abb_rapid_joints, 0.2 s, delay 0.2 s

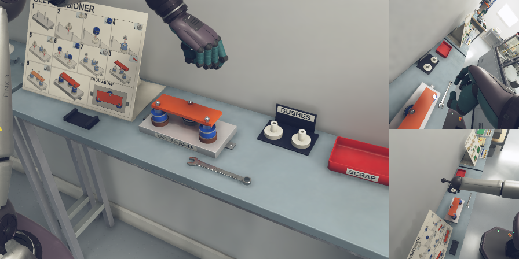R joints -18 37 -23 70 -24 74 94, 620 -72 1112, 0 0 -100, 4 -100 0, 9, tips 17 30 106, 18 64 108, 6 44 75, -10 40 66, -21 39 60. Torso joints 714. Base. Camera -100 -523 1641, 64 43 -64, 52 -85 -6
MoveAbsJ [-17.9,36.9,-22.8,70.4,-24.3,74.1,93.8], vmax, fine, tool0;
g_MoveTo 8.8;
Set_thumb [17.2,30.1,106.3];
Set_index [17.8,64.2,107.7];
Set_middle [6.1,43.6,74.6];
Set_ring [-9.8,40.1,66.2];
Set_little [-20.8,38.9,59.9];
Set_torso [714.3];
Set_base [0.0,0.0,0.0];

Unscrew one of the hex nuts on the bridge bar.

MoveAbsJ [-17.9,37.1,-22.6,71.1,-24.5,73.4,94.3], vmax, fine, tool0;
g_MoveTo 8.3;
Set_index [17.7,63.4,107.8];
Set_middle [5.9,44.1,74.3];
Set_ring [-9.9,40.1,65.5];
Set_little [-21.3,39.3,60.0];
Set_torso [668.3];
Set_base [0.0,-0.1,0.0];
